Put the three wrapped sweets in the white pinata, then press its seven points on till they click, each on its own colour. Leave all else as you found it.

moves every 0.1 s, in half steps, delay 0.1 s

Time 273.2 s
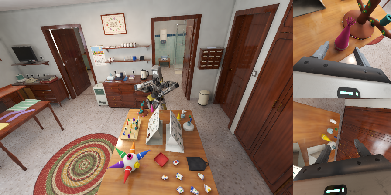C531 R559699620574566491565432533074e457694647 L511782640448570451431500573078e602709678

L483532483
L479536480
L481536483
L484532484e489544490
L488522487e501546492
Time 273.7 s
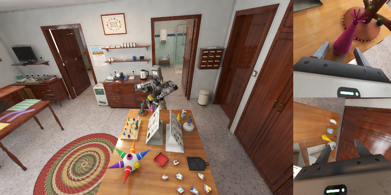C531 R559699620574566491565432533074e457694647 L506791635448570451432500573078e597718675

L493514491e504536495
L495506496e501516498
Le498504499
L500500500
L500500500500500500464
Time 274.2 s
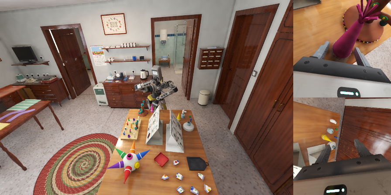C531 R559699620574566491565432533074e457694647 L505793634448570451431500573078e597723674

hold
L500500500
hold
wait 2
R500510494503508503500
R500520487506516506500
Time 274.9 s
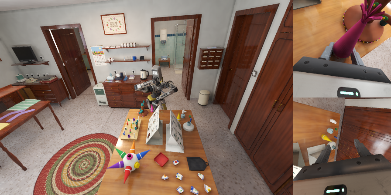C531 R559700620574567490566432531074e457694647 L505793634448570451432500573052e597723674

R501528484509522510500
R502532482511528510504
R503538480511530510500
R501540479513532511500 L500498500
R501542479514532509497 L502482501
